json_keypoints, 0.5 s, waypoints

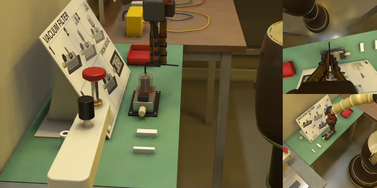R 439 321 133, -2 -3 -100, -9 100 -3, 3. Camera 76 1458 616, 31 -84 -44, -94 -33 -1
{"arm": {"points": [441.1, 325.4, 252.8, 440.3, 309.9, 133.2, 438.2, 332.5, 132.5]}}

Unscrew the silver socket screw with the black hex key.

{"arm": {"points": [441.3, 319.1, 251.9, 442.9, 305.1, 132.3, 437.5, 324.4, 131.7]}}
